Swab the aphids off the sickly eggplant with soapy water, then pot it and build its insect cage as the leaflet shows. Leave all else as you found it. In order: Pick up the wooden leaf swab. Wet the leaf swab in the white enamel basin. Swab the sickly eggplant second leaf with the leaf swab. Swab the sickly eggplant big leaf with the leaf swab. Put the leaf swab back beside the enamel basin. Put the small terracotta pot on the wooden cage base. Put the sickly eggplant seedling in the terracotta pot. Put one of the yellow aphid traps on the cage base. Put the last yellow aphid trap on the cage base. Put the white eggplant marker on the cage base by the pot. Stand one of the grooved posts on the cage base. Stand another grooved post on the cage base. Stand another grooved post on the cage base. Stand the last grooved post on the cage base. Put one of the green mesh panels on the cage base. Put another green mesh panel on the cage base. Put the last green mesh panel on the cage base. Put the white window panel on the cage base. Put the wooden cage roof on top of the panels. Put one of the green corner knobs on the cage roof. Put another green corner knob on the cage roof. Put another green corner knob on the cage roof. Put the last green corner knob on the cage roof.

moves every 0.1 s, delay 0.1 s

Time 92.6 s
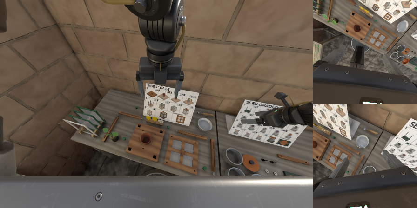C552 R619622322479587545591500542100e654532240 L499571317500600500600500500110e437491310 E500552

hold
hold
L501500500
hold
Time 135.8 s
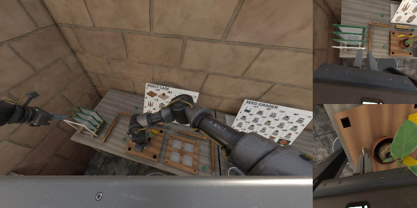C552 R473691304500600500527500596002e526593315 L373622323521587545590500457014e337553236 E500552

hold
R501500500
hold
R501495500
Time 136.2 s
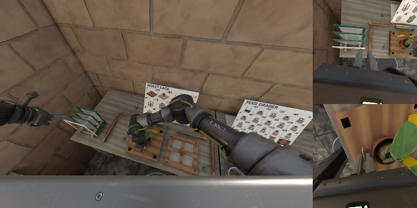C552 R474691304500600500527500596011e526593315 L373622323521587545590500457014e337553236 E500552

R501485499
R501473500
R501463501
R502455501e504470514
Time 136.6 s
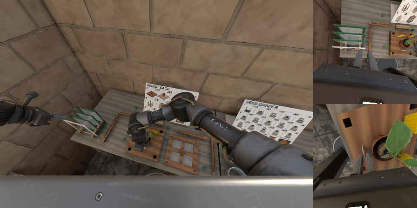C552 R474681304500600501527500596011e527587319 L373622323521587545590500457014e337553235 E500552

R504448502499501500500e502457516
R512453506496504501500e517458519
R527469513492509504500
R541489517489513506500
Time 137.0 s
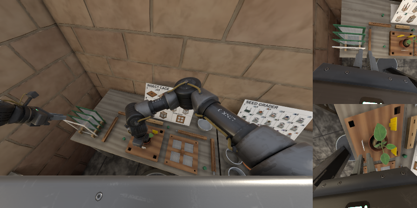C552 R477664306498600498531503595011e536573326 L374622323522587545590500457014e337553236 E500552

R550503519489516508500
R554511517490516508500
R555512514491516508500
R554510511492516507500
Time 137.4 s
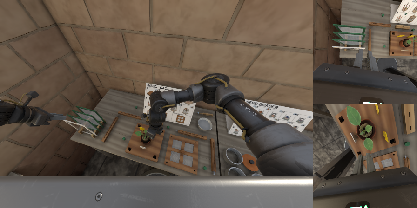C552 R499666314484597484551522583011e567578328 L373622323521587545590500457014e336553235 E500552

R555509507493515507500
R556507506495515507500
R555505506496515506500
R555503504497515505500
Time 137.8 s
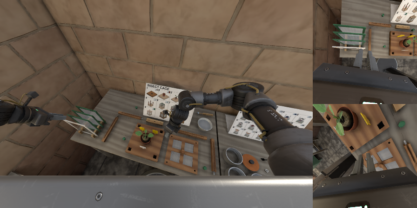C552 R520668317472594481564533570011e599582320 L374622323522587545590500457014e337553235 E500552

R557502500498515505500
R557501496499514504500
R556500494500513503500e555492458
R556499494501513503500e550487457
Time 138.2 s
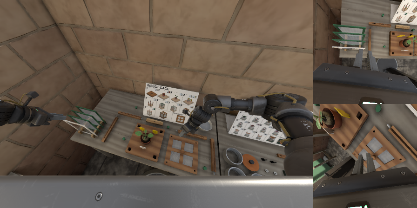C552 R543669316463592486574538555011e623581303 L373622323521587545590500457014e337553235 E500552

R558496494501513502500
R559493492502513501500
R559492491503513500500
R559492487503512500500
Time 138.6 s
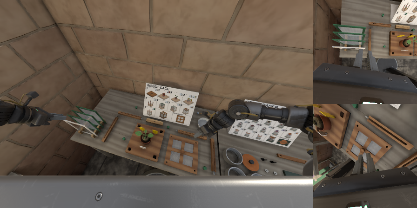C552 R570667313459591497583539539011e642574283 L373622323521587545590500457014e337553235 E500552

R556490484503512499500
R554487482504511498500
R553484481504511497500
R552483480504510497500
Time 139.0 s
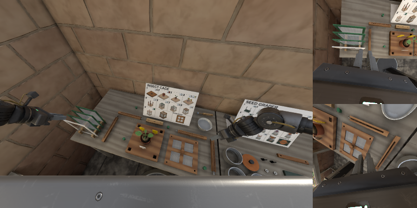C552 R590663307461592507589536529011e653565260 L373622323521587545590500457014e337553236 E500552

R551481479504510496500
R550480478504509495500
R549478477505509494500
R547476476505508494500e501475444
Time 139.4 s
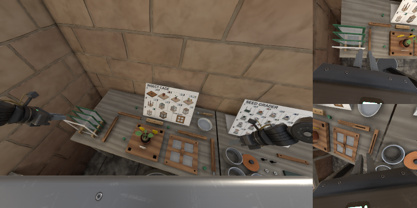C552 R611655298468593517594529518011e656554238 L373622323521587545590500457014e337553236 E500552

R545474473505508493500e495478443
R542472473504507493500
R541468472504507492500
R538464474504506491500
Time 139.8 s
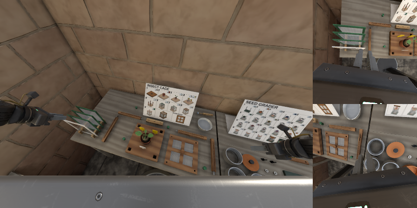C552 R629643287480594526598518509011e653544215 L373622323521587545590500457014e337553236 E500552

R535462474504506490500
R530464475504505491500
R524469478503504492500
R517477483502503494500
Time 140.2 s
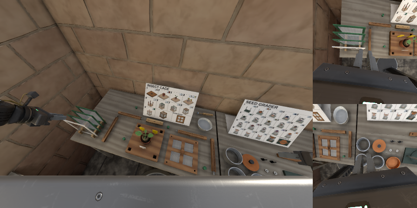C552 R643628277494594533600505502011e646535196 L373622323521587545590500457014e337553236 E500552

R511485490501502496500
R506492496
R503497499
hold
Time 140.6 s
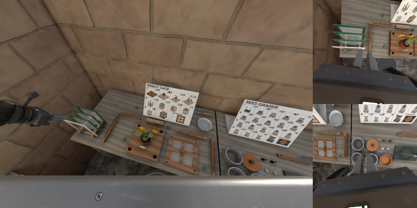C552 R647622273500594535600500500011e643533192 L373622323521587545590500457014e337553236 E500552

hold
hold
B499500497
B497500487
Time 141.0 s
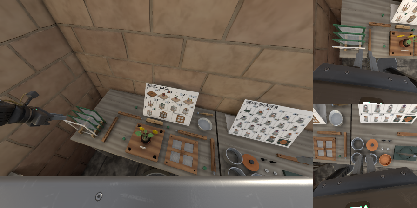C552 R647623273500594534600500500011e643533192 L373622323521587545590500457014e337553236 E500552

B493500472
R501500498 L501499500 B489500456
L502499499 B486501443
R502499496 L502499499 B484501433
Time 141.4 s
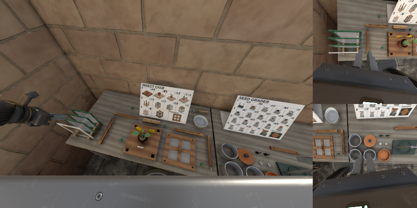C552 R647623272500594534600500500011e642533187 L374622323521587545590500457014e337553238 E500552

B482501429
R500500499 B481501426
B482501427
B484501433
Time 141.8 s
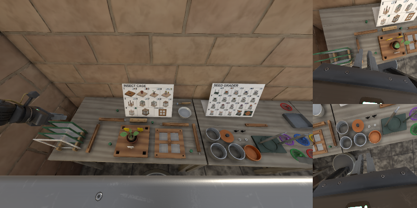C552 R647623272500594534600500500011e642532187 L374622324521587545590500457014e337553239 E500552

B486501442
B488501453
R499500502 B492500468
L499500500 B496500485
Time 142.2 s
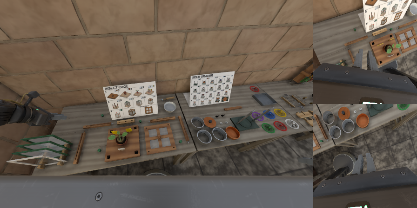C552 R647623272500594535600500500011e642533192 L374622324521587545590500457014e336553237 E500552

R498499503 L498500499
hold
hold
hold
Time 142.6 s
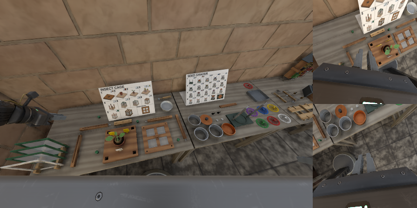C552 R647622273500594534600500500011e643532192 L374622323521587545590500457014e337553235 E500552

hold
L495499499500503501534
L488501500499506503500
L483512501499514508500
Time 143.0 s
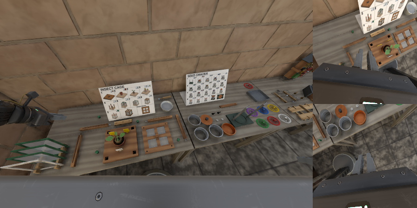C552 R647623273500594534600500500011e642532193 L372621323522587544589501455019e336553236 E500552

L482524502498522512500
L484529502497527513500
L487526503497527512500
L489524503497528511500
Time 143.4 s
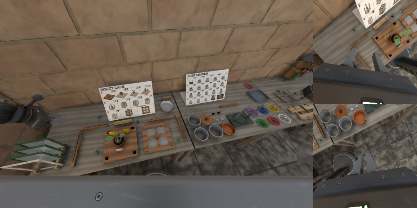C552 R647622273500594534600500500011e643532192 L366631324520592535570511429048e337554243 E500552

L489525502497528511500
L489526502498528510500
L489526501497528509500
L488527502497529508500
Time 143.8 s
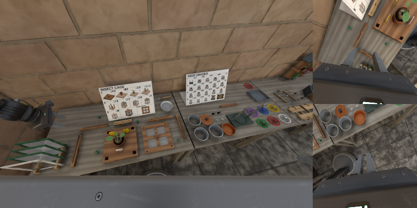C552 R647622273500594534600500500011e643532192 L361641325518595523535516408048e338556253 E500552

L489527502497529508500
L490527502497529507500
L491526501496529506500e508505527
L491526501496529505500
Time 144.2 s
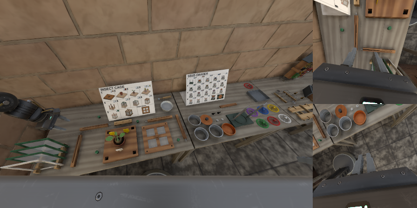C552 R647622273500594534600500500011e643532192 L357652325516598511493513401048e341559263 E500552

L491527501496530504500
L491528501496530503500
L490527501495530503500
L490527501495530502500
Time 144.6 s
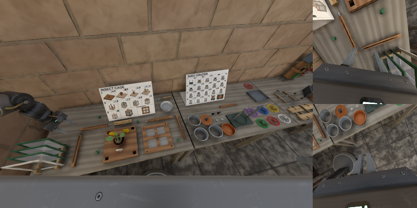C552 R647623273500594534600500500011e643533192 L353664326513599499452506413048e345564276 E500552

L491527501495530501500
L491528501495530500500
L492529502495530499500e524516535
L492529500494529498500
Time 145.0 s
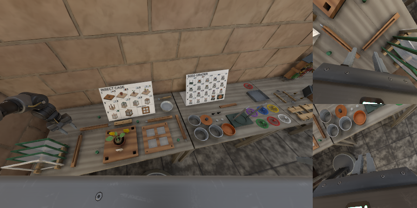C552 R647623273500594534600500500011e643533192 L349677326509598485417500445048e354570289 E500552

L492527499494528498500
L493526497495523498500
L494525497497517498500
L496519498498510499500
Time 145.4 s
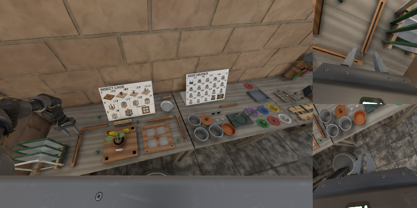C552 R647622273500594534600500500011e643532192 L346688325506597475403500475048e365580300 E500552

L498512498
L499506499500501500500
hold
hold
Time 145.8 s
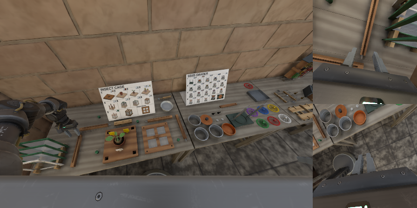C552 R647622273500594534600500500011e643532192 L345691325506596474402500479048e369584301 E500552

hold
L501508499
L502517497
L502524495
L500526495
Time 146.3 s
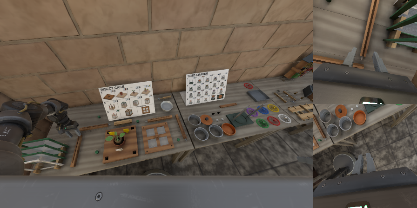C552 R647622273500594534600500500011e643532192 L346695324506596474402500479048e372589302 E500552

L500525496
L500521498
L500515499
L500509499
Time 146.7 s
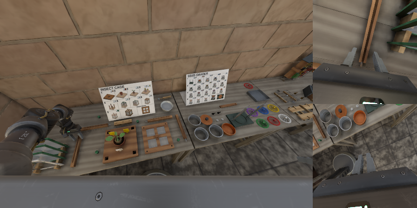C552 R647622273500594534600500500011e643532192 L346705323506596474402500479048e380600301 E500552

L500504500501500501500
hold
hold
hold
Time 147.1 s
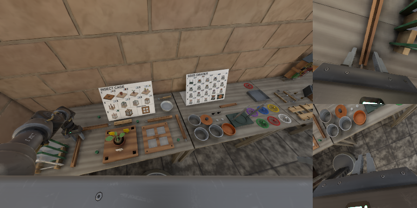C552 R647622273500594534600500500011e643532192 L346706323505597475402500479048e380601301 E500552

L500500500500500500461
hold
hold
hold
hold
